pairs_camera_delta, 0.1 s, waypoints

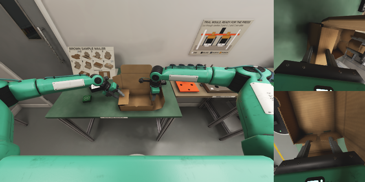R 117 35 684, 0 66 75, -4 -75 66, 60. L -122 41 683, 61 53 59, 79 -41 -45, 41. Base. Head 0 48. Camera 616, 0 -67 -74

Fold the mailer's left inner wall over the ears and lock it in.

R: position x=+1 y=+7 z=+6 rotation rx=-0.6 ry=+0.0 rz=+0.0 grip=+1 | L: position x=+2 y=+3 z=+5 rotation rx=-0.1 ry=-6.1 rz=+5.4 grip=-6 | base forward=+0 left=+0 turn_left=+0.0 | head pan=+0.7 tilt=-0.2
